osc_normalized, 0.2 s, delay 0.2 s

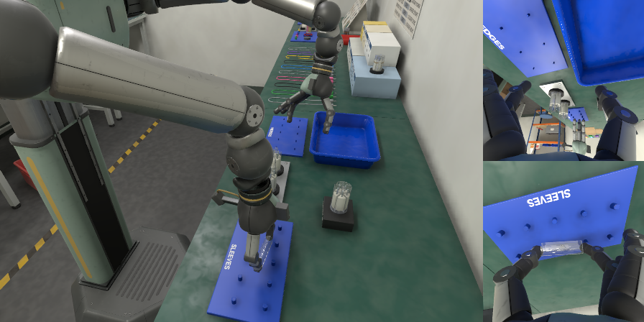R 593 -254 53, 11 4 -99, 13 99 5, 60, tips 0 -43 145, 23 92 137, 0 34 146, -23 92 137. L 643 202 106, -15 -34 -93, 92 -39 0, 105, tips 0 62 145, 23 -102 129, 0 -61 147, -23 -102 129. Base. Camera 664 -664 568, -21 79 -58, 97 24 -3

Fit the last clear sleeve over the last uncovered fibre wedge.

[-0.012, 0.002, 0.002, 0.012, 0.004, 0.211, 0.28, 0.000, 0.000, 0.000, 0.000, 0.000, 0.000, 0.000, 0.000, 0.000, 0.000, 0.000, 0.000, 0.000, 0.000, 0.000, 0.000, 0.000, 0.000, -0.68, 0.000, 0.000, 0.000, 0.000, 0.000, 0.000, 0.000, 0.000, 0.000, 0.000, 0.000, 0.000, 0.000, 0.000, 0.000]
